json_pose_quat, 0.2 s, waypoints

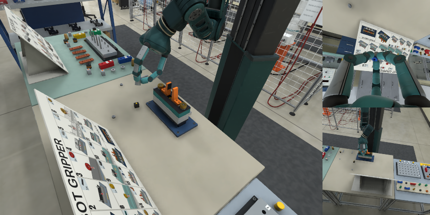R 349 189 240, 47 43 -77, -40 88 24, 11, tips 0 -15 152, 9 5 151, -14 8 151. Base. Camera 364 658 551, -13 -72 -68, -99 15 4
{"arm": {"position": [0.349, 0.189, 0.240], "rotation": [0.284, -0.163, 0.928, 0.180], "gripper": 0.011, "thumb": [0.000, -0.015, 0.152], "index": [0.009, 0.005, 0.151], "middle": [-0.014, 0.008, 0.151]}, "base": [0.000, 0.000, 0.000]}

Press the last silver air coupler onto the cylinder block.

{"arm": {"position": [0.243, 0.085, 0.203], "rotation": [0.186, -0.362, 0.913, 0.043], "gripper": 0.000, "thumb": [0.000, -0.004, 0.147], "index": [0.001, 0.001, 0.146], "middle": [0.001, 0.002, 0.143]}}
